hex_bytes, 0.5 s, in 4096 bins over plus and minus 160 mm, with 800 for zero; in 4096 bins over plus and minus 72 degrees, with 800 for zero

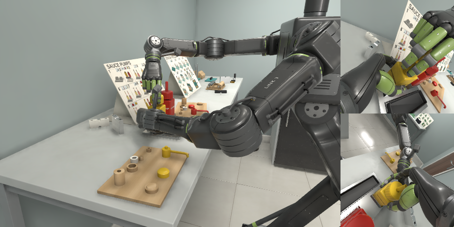R -52 223 901, 1 100 -1, 3 -1 -100, 73, tips 15 3 124, 24 91 126, 6 91 125, -10 40 66, -22 40 59. L -57 295 895, 42 32 85, 90 -4 -44, 51, tips 15 -14 124, 23 -80 126, 7 -81 126, -10 -43 56, -22 -42 51. Base. Camera 372, 0 31 95, 100 0 0

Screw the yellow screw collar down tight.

7E57F77FF8037FF7256288018488007FF7CA8007FF7B98008008007F28008008007FE8017FB8008008009E8800800800800800800800800800800800800800800800800800800
